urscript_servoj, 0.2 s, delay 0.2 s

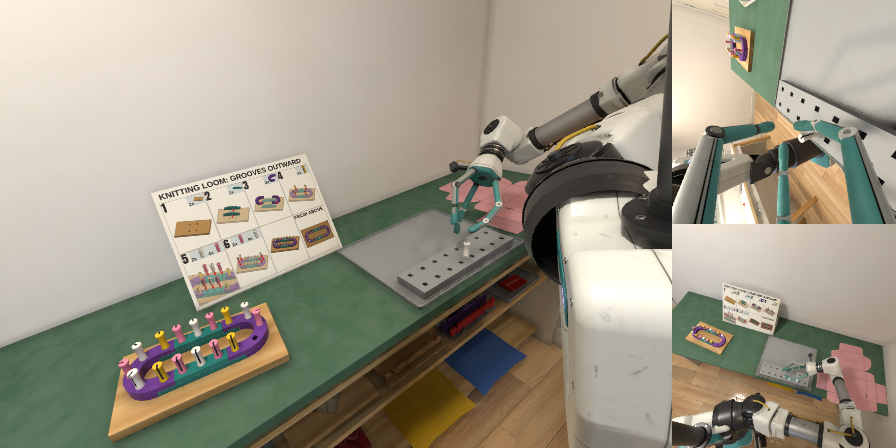R joints 61 130 -89 111 -20 79 -97, 256 -413 910, 17 81 -56, -57 -39 -72, 33, tips 0 -23 199, 20 12 200, -21 11 200. Torso joints 207. Base. Camera 159 289 1271, 48 -76 -44, -87 -49 -11
servoj([1.0733, 2.2676, -1.5460, 1.9360, -0.3416, 1.3733, -1.6968])
rq_move(206)
set_thumb([0.000, -0.023, 0.199])
set_index([0.020, 0.012, 0.200])
set_middle([-0.021, 0.011, 0.200])
set_torso([0.207])
set_base([0.000, 0.000, 0.0000])

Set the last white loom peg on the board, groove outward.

servoj([0.8486, 2.3684, -1.1276, 2.0951, -0.6361, 1.2661, -1.3145])
rq_move(217)
set_thumb([0.000, -0.020, 0.200])
set_index([0.017, 0.010, 0.200])
set_middle([-0.017, 0.010, 0.200])
set_base([0.000, 0.000, 0.0001])
